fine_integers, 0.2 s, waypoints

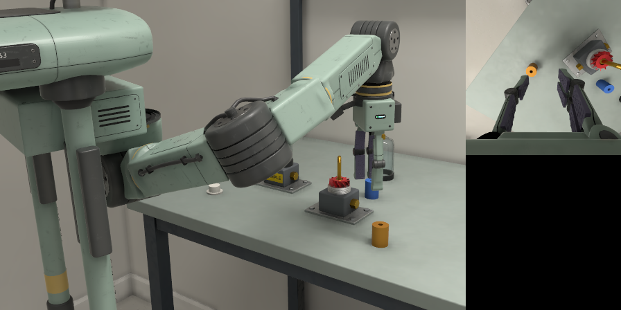R 601 -238 125, 0 0 -100, 47 88 0, 54. Base. Camera -176 -1008 511, 50 81 -30, 84 -54 -4
60097,-23798,12518,7536,30485,-73,5358,0,0,0

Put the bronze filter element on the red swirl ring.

59371,-26545,9118,7527,30470,-113,5358,-29,2,0
